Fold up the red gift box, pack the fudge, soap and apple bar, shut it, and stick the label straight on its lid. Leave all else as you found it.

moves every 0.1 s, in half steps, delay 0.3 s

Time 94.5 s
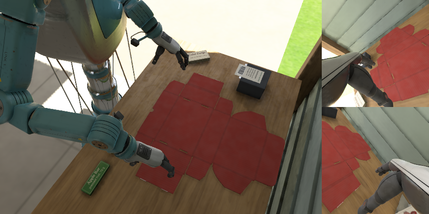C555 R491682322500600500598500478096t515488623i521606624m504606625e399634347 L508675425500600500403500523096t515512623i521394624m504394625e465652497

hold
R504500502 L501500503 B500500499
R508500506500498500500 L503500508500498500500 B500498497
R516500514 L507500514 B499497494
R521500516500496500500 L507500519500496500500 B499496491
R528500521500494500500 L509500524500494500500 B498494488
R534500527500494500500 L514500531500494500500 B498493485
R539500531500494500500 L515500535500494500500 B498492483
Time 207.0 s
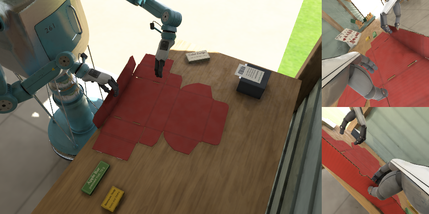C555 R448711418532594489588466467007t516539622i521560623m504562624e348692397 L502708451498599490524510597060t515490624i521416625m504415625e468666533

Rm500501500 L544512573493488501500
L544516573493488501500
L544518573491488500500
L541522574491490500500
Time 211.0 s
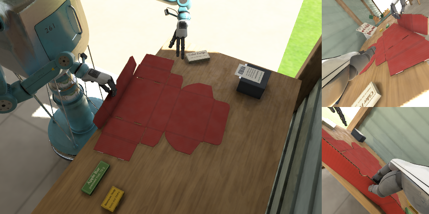C555 R447711418532594488588466467000t515539624i522552626m504553624e348692398 L523713487499597476504524597030t560398574i527357598m504349605e464663549

Lt503506498
Lt503506497
Lt502507497
Lt502507496
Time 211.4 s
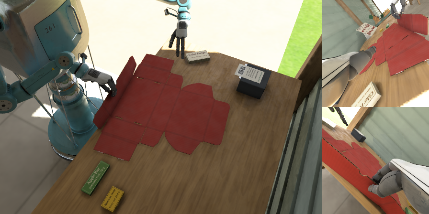C555 R447711418532594488588466467000t515539624i522552626m504553624e348692398 L523713487499597476504524597035t561401574i527356597m504347603e464663549

hold
hold
hold
R495504502499500497500
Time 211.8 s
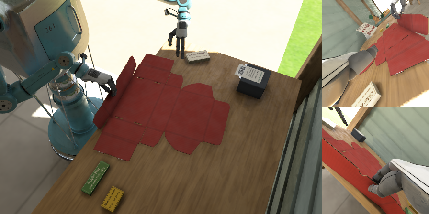C555 R447711418532594488588466467000t515539624i522552626m504553624e348692398 L523713487499597476504524597042t563409570i527356597m504347603e464663549

R489506504496500494500
R487508505497498492500
R489510504497498492500
R489510504497500492500
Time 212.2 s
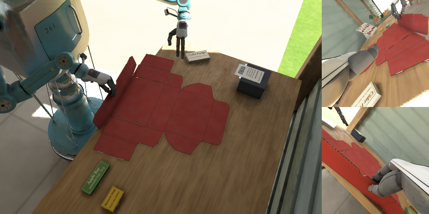C555 R447711418534593488587464467000t515539624i522552626m504553624e347692398 L523713487499597476504524597045t564411569i527356597m504347603e464663549

R488512503497500492500
R488514503497500492500
R488514503497500492500
R493512501
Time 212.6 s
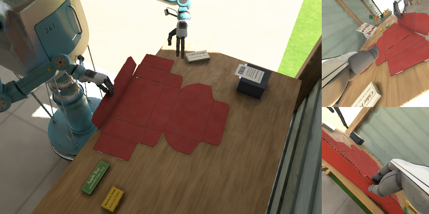C555 R445712419540591486585458469000t515539624i522552626m504553624e342691397 L523713487499597476504524597044t564411569i527356597m504347603e464663549

hold
hold
Re506502492
R501504498e524500463
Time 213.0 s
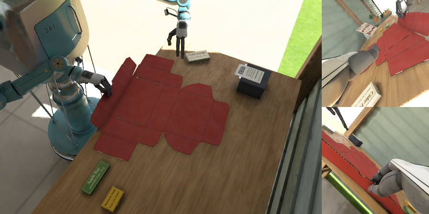C555 R443714420544588485583453469000t515539624i522552626m504553624e338690397 L523713487499597476504524597045t564411569i527356597m504347603e464663549

Re545494435
Re556490427
Re560486431
Re565482435
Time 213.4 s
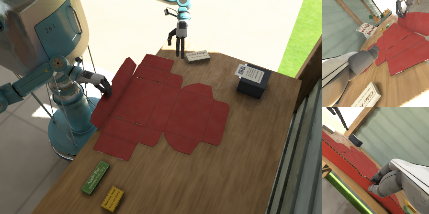C555 R443714420544588484583453469000t515539624i522552626m504553624e340691394 L523713487499597476504524597044t564411569i527356597m504347603e464663549

Rt502512496i498491496e567476441
Re568474448
Re570472453
Re571468460
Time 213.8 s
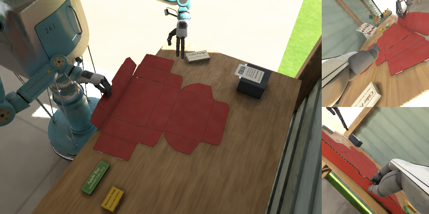C555 R443714420545588484583453469000t515539624i522552626m504553624e352688379 L523713487499597476504524597045t564411569i527356597m504347603e464663549

Re573466465
Re575464471
Re574460477
Re576458484
